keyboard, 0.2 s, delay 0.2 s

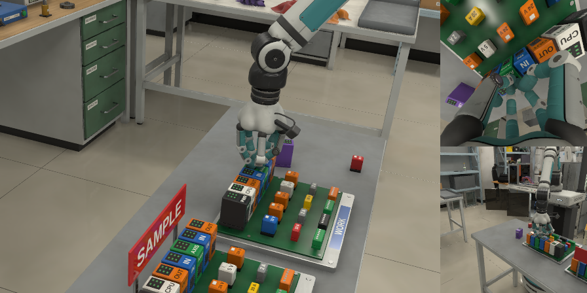R 128 598 1105, 0 100 0, -95 -1 33, 1, tips 0 -7 146, 26 -9 109, 5 6 146, -10 3 146, -25 -8 108. Base. Camera 685, 4 46 89, 100 -8 0

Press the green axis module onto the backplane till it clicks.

> a3 r7 s12 x1
